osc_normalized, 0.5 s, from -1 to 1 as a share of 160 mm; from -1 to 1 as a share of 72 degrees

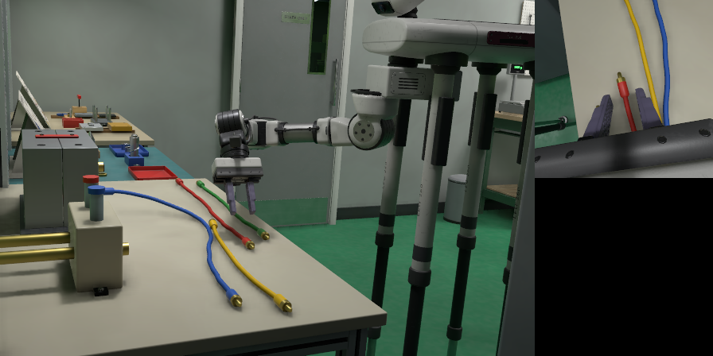R 606 284 930, -13 59 -79, 98 22 0, 34. Base. Camera 698 1577 1281, -11 -97 -21, -99 10 6

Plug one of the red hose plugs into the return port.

[-0.039, 0.026, -0.121, 0.004, -0.002, 0.045, 0.37, 0.000, 0.000, 0.000]
